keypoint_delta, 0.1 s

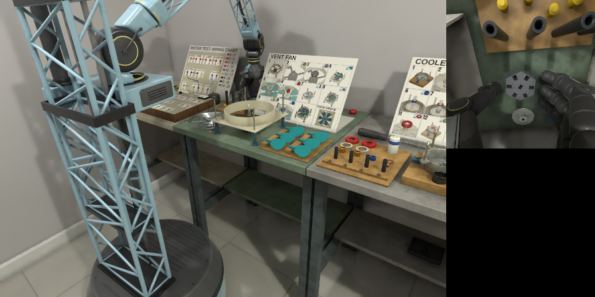R 131 485 1550, 0 100 -1, -65 0 76, 74, tips 0 -50 176, 30 47 178, 0 47 178, -30 48 178. Camera 1322, -4 45 89, 100 8 0

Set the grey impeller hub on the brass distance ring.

R500510499497500503502500496t500500500i500500500m500500500r500499500
